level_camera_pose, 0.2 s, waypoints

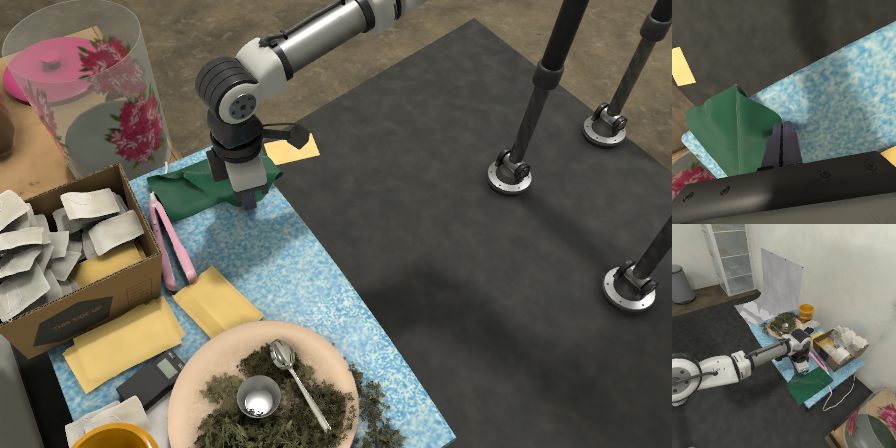R -139 723 579, -2 100 2, 34 3 -94, 1. Camera 737, 0 81 59, 100 1 0
R465681395498600502534503406001

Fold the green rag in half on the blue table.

R465682395499600502534503406000
